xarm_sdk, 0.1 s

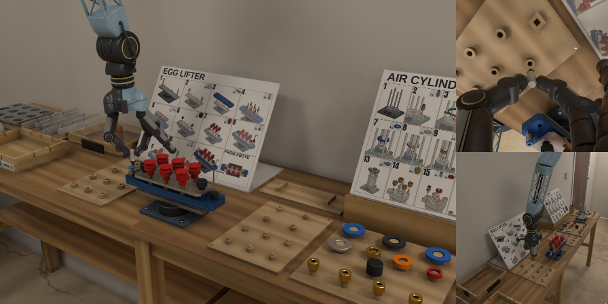R 696 207 876, 3 -4 -100, 65 -76 5, 9, tips 0 -18 176, 30 96 176, 0 14 178, -30 108 170. Base. Camera -279 -722 1381, 79 50 -36, 53 -85 -1
arm.set_servo_cartesian([695.9, 206.5, 876.5, 177.2, -0.2, 40.5])
arm.set_gripper_position(48)
arm.move_thumb(0.0, -17.9, 176.0)
arm.move_index(30.3, 95.5, 176.3)
arm.move_middle(0.0, 14.0, 177.9)
arm.move_ring(-30.3, 108.2, 170.2)
base.move(0.0, 0.0, 0.0)

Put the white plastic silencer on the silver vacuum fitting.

arm.set_servo_cartesian([692.4, 202.8, 902.0, 177.2, 0.0, 40.5])
arm.set_gripper_position(0)
arm.move_thumb(0.0, -9.4, 173.1)
arm.move_index(30.3, 95.5, 176.0)
arm.move_middle(0.0, 2.0, 173.1)
arm.move_ring(-30.3, 109.1, 169.6)
